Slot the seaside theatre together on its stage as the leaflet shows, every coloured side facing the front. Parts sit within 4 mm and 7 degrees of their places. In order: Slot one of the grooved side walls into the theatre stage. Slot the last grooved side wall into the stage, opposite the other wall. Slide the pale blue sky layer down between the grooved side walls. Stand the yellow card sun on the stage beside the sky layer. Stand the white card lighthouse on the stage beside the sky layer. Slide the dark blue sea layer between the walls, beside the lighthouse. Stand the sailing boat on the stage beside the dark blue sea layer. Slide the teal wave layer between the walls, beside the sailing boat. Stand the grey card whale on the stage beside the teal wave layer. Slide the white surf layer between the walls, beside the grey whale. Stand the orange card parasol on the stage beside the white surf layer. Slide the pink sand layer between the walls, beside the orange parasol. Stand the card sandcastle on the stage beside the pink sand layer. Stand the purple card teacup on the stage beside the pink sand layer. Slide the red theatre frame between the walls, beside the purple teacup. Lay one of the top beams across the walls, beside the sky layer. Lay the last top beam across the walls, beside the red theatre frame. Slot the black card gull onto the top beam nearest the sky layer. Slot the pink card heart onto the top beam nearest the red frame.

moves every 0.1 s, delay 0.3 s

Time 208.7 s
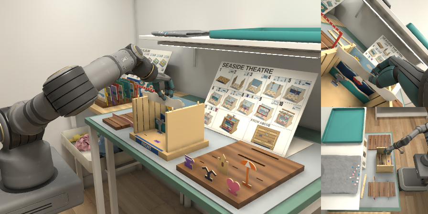C517 R503564489514597519578477558000t513537603i518548606m503548605e454532388

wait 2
R500508500
R501518500501500500500
R501530500504500496500e501512492
R500537499507500492500e501518488
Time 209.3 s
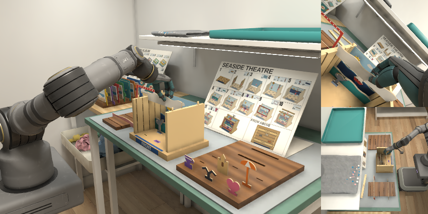C517 R503564489514597519578477559000t513537603i518548606m503548605e455532388

R499543499507500491500e503522489
R499546500505500493500t499501500i500499500m500500501e506525493
R499544501t499502500
R499540501t499503500i500497499m500500501
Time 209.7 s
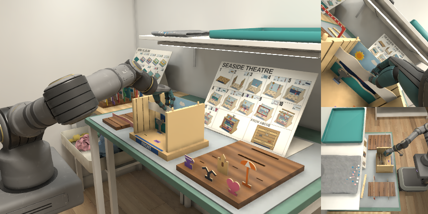C517 R503575489520595524576470557000t513537603i518547605m503548605e455535386

R500532500t500506499i500495498
R500526500t501508498i500494498m501498500
R500518500t501509497i500493497m501497499
R500511500
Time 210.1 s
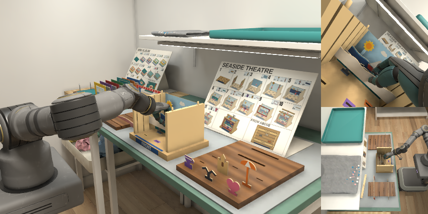C517 R503590489524593527575465556000t512536604i518548606m503549606e457544384

R501506500
R501504500
hold
Rt500502498i498497500m499499498
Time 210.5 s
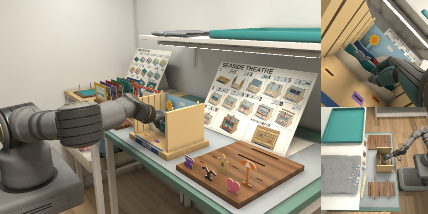C517 R503596489524593526575465556000t513537604i519548606m504548606e459548384

Rt500502496i498495499m498499497
Ri498493499m498498497
Rt500504496i499492498m499497497
Rt500506498i500491497m500497499
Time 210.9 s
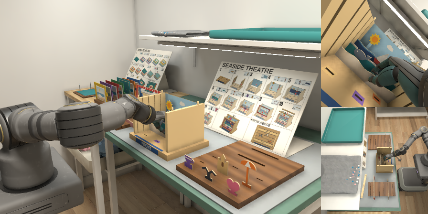C517 R503596489524593527575465556000t513537603i518549606m504549606e459549384

R500500500i501494497m501497500
Rt499491504i503508501m500503499
Rt498486504i503508500m499507498
Rt498482504i502508500m498509499
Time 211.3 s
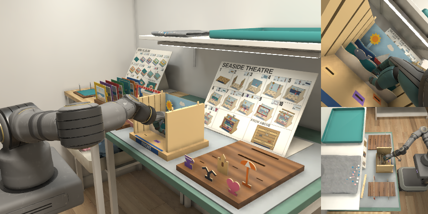C517 R503597489524593527575465556000t513536601i517547606m502548604e459549384

Rt499492501i500501499m499505500
Rt500502499i498497499m501500502
Rt501507499m502494502
Ri499497500m503491501
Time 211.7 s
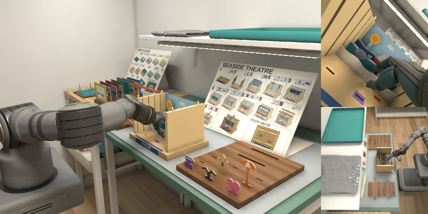C517 R502597489524593526575465556019t511522606i520554606m501553602e459549384

Rt500504499m502494501
Rm500500501
Rm499503501
Rm497505500
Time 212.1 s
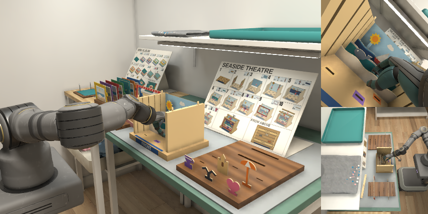C517 R503597489524593526575465556009t511527605i518551605m504548605e459549384

Rm499503499
Rm500500499
Rm501499500
R500496500t502494501i500505500m501504501
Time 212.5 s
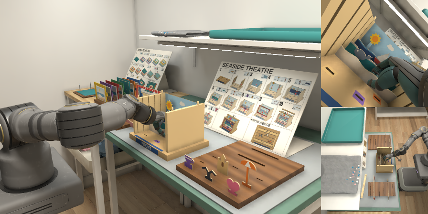C517 R503597489524593526575465556009t511529604i518550605m502551605e459549384

R499486499t502491501i500508500m501508501
R499473498
R500460496t500495500m500504500
R503452492499500501500
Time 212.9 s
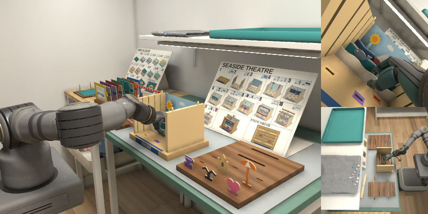C517 R503596489524593527575465556013t512527604i518552605m503553605e459549384

R508445486e481471492
R514443479497500502500e479474491
R522445472496501503500e482482491
R529453467494501504500e488489494
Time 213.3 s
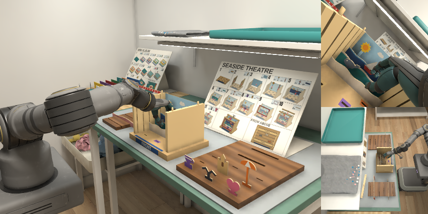C517 R503582487524594526575466556025t513520605i518558605m503559606e455541382

R537465463493501506500e496497498
R542478460492502506500e503502502
R546493458491502506500e507508503
R546504456492502505500
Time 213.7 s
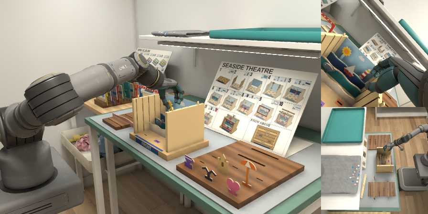C517 R511564477520596521577471557026t512520605i518558606m503559606e449534380

R544514453494501505500
R541519451496501503500
R537522450e503523491
R535523449
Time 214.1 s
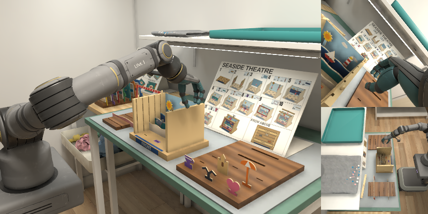C517 R526562461513598511580483558026t512520605i518558606m503559606e450536380

R533524447499500500500
R531524446
R529523445e502521495
R527522446e503522497
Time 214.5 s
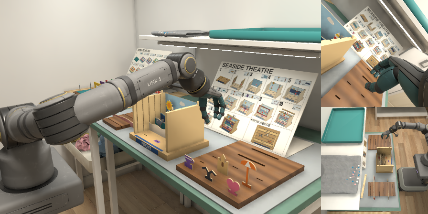C517 R538569443511599509580486558026t512520605i518558606m503559606e452543378

R525522448e504521499
R521521454e505517501
R517519462e504513502
R512518473e501510501
